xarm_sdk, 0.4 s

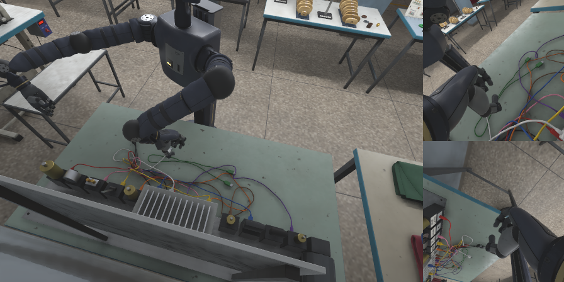R 656 -242 154, -24 91 -34, 9 -33 -94, 10, tips 18 29 107, 18 65 108, 6 43 74, -10 41 66, -22 40 59. L 422 315 148, 0 26 -96, 100 0 0, 14, tips 17 -27 107, 17 -67 107, 6 -44 74, -10 -40 66, -22 -39 59. Base. Camera 684 677 862, -46 -34 -82, -65 76 5
right.set_servo_cartesian([656.4, -242.5, 153.8, -109.8, -0.2, 14.6])
right.set_gripper_position(93)
right.move_thumb(17.7, 28.6, 106.6)
right.move_index(17.9, 65.0, 107.9)
right.move_middle(6.0, 43.2, 74.2)
right.move_ring(-10.1, 40.5, 65.8)
right.move_little(-21.7, 39.6, 59.4)
left.set_servo_cartesian([421.7, 315.0, 148.4, 179.9, -15.3, 89.9])
left.set_gripper_position(122)
left.move_thumb(17.3, -26.8, 106.6)
left.move_index(17.2, -67.3, 107.2)
left.move_middle(6.3, -44.0, 73.8)
left.move_ring(-9.8, -40.0, 66.2)
left.move_little(-21.7, -39.1, 59.1)
base.move(0.0, 0.0, 0.0)

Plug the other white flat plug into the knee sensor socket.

right.set_servo_cartesian([656.5, -242.0, 153.6, -109.9, -0.2, 14.6])
right.move_thumb(17.4, 28.3, 106.1)
right.move_index(17.9, 65.6, 107.9)
right.move_middle(5.9, 43.5, 73.9)
right.move_ring(-10.0, 40.5, 65.9)
right.move_little(-21.6, 39.6, 59.5)
left.set_servo_cartesian([409.6, 298.7, 141.0, 180.0, -15.0, 104.7])
left.move_thumb(16.6, -26.7, 107.4)
left.move_index(16.9, -67.3, 107.1)
left.move_middle(6.3, -43.9, 73.5)
left.move_little(-21.4, -39.2, 58.4)
